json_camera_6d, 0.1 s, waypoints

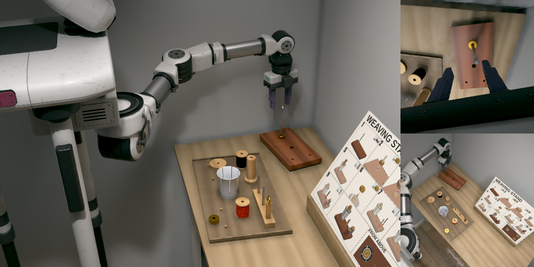R 277 -106 1814, 4 86 51, 88 -27 38, 51. Base. Camera 1857, -4 -86 -51
{"arm": {"position": [0.277, -0.106, 1.814], "rotation": [-0.468, -0.436, 0.768, 0.883, -0.271, 0.384], "gripper": 0.051}, "base": [0.000, 0.000, 0.000]}

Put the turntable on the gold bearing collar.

{"arm": {"position": [0.219, -0.079, 1.790], "rotation": [-0.537, -0.410, 0.738, 0.843, -0.297, 0.449], "gripper": 0.061}, "base": [0.000, 0.000, 0.000]}
